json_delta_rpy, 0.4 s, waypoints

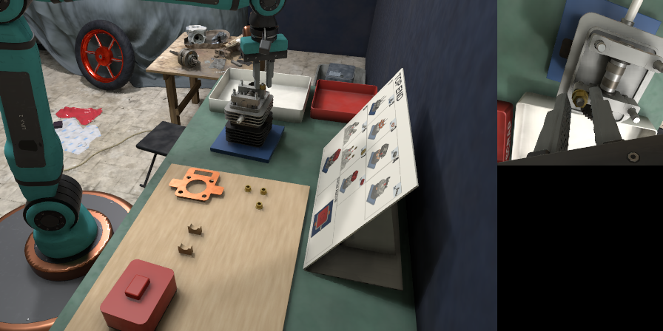R 675 71 958, 0 0 -100, -99 -12 0, 21. Camera 543 -861 1442, 8 77 -63, 100 -10 0

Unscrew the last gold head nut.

{"arm": {"position": {"x": -0.2, "y": 0.1, "z": 0.4}, "rotation": {"roll": 0.0, "pitch": -0.3, "yaw": -59.8}}}
